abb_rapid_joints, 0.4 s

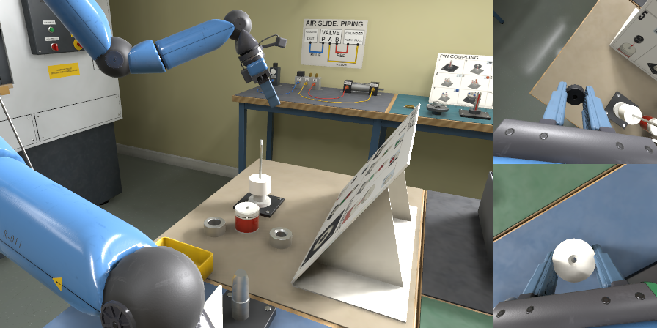R joints 34 22 59 -9 -54 -161, 543 -561 901, 30 -35 -89, -76 -65 0, 53. L joints 11 26 85 7 -84 166, 676 305 1078, 47 -3 -88, -7 -100 0, 27. Torso joints 845. Base. Camera 527 -702 1296, 7 92 -38, 100 -7 1
T_ROB_R: MoveAbsJ [34.0,21.7,59.3,-8.6,-54.4,-161.2], vmax, fine, tool0;
T_ROB_R: g_MoveTo 53.4;
T_ROB_L: MoveAbsJ [11.1,25.6,85.1,6.8,-83.7,165.7], vmax, fine, tool0;
T_ROB_L: g_MoveTo 26.8;
Set_torso [845.0];
Set_base [0.0,0.0,0.0];

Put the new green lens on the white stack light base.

T_ROB_R: MoveAbsJ [26.6,14.7,77.5,-7.6,-66.6,-162.8], vmax, fine, tool0;
T_ROB_R: g_MoveTo 43.9;
T_ROB_L: MoveAbsJ [11.1,25.7,85.0,6.9,-83.7,165.8], vmax, fine, tool0;
T_ROB_L: g_MoveTo 0.5;
Set_base [0.1,-0.1,0.0];
